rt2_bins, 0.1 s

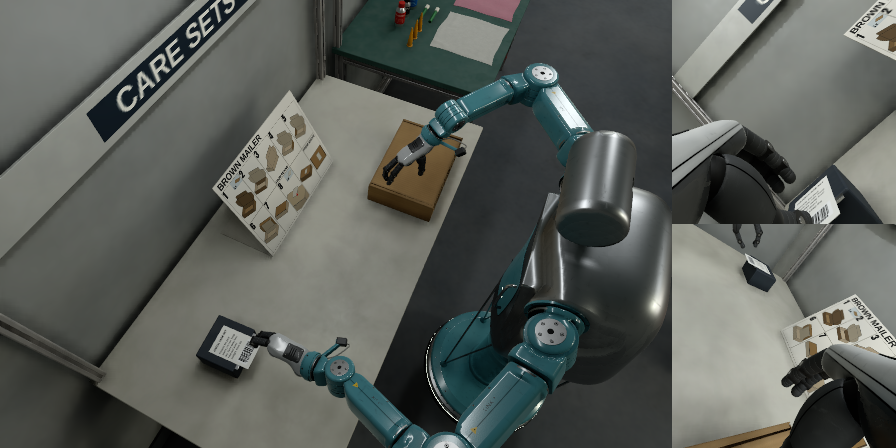R 517 -166 170, 3 5 -100, 71 71 6, 90, tips 15 -5 124, 21 100 126, 4 99 126. L 639 445 133, 63 3 -78, -78 -4 -63, 30, tips 15 -24 124, 21 -69 125, 4 -70 125. Base. Camera 347 662 1228, 23 -47 -85, -90 -44 0

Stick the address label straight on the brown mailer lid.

0 128 128 128 128 128 128 16 128 128 128 128 128 128 128 128 128 129 130 128 128 128 128 176 128 128 128 128 128 128 128 128 128 128 128 128
